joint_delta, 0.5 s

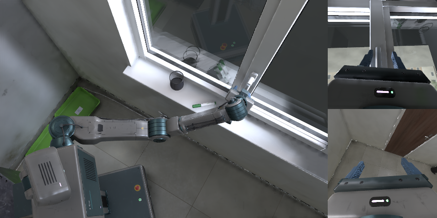R joints 37 118 122 85 -91 -137, 386 -562 552, 52 -54 -66, -47 -83 30, 110. L joints 75 -11 48 -42 -95 38, 870 230 343, 44 56 -70, -70 70 12, 55. Torso joints 880. Camera 482 -186 1546, 2 33 -94, 97 -24 -6

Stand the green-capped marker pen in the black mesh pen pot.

R495509501505508503500 L374483736534458352491
